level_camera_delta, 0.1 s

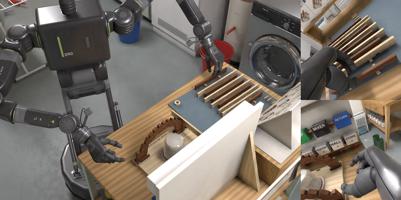R -141 1097 768, 80 57 18, 22 0 -98, 30, tips 15 16 124, 15 78 126, 7 44 74, -10 40 66, -21 39 60. L 285 1178 1312, 2 100 -3, -61 4 79, 16, tips 15 -31 125, 24 -62 126, 7 -62 125, -10 -40 66, -21 -39 60. Base. Camera 2107, -2 72 69, 100 2 0

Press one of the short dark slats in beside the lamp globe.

R501500500500500500501t500500500i500501500m500500499r500500500l500500500 L501508501500499500501t500500500i500500500m500500500r500501500l501500499
